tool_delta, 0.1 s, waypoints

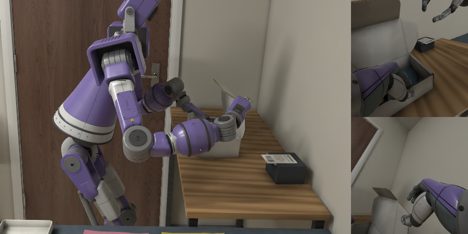R 258 515 1561, 15 49 86, 47 -80 37, 42, tips 15 18 124, 21 75 125, 4 75 125, -12 75 121. L 126 680 1712, 0 94 -34, -100 0 -1, 0, tips 15 -39 124, 20 -53 125, 4 -51 125, -12 -50 121. Base. Camera 748, 2 33 94, 100 -6 0

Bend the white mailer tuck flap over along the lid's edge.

R495503501505500524499t500500501i501499500m500500500r500500500 L500500499500500500500t501480491i500510496m501508496r500500500 B500500500
